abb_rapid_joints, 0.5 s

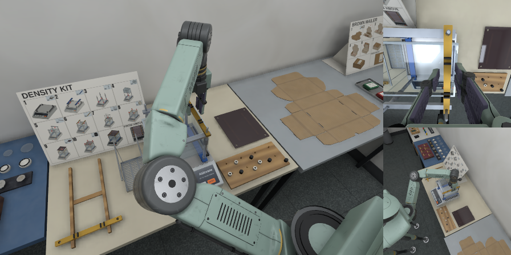R joints -44 119 74 90 60 104 -39, 703 -66 1066, 0 0 -100, -24 -97 0, 30. Torso joints 606. Base. Camera 325 251 1542, 50 -41 -76, -62 -79 1
MoveAbsJ [-44.2,118.6,73.7,89.6,60.4,104.4,-39.3], vmax, fine, tool0;
g_MoveTo 30.4;
Set_torso [605.8];
Set_base [0.0,0.0,0.0];

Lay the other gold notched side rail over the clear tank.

MoveAbsJ [-47.8,122.4,72.1,85.4,57.4,107.4,-45.3], vmax, fine, tool0;
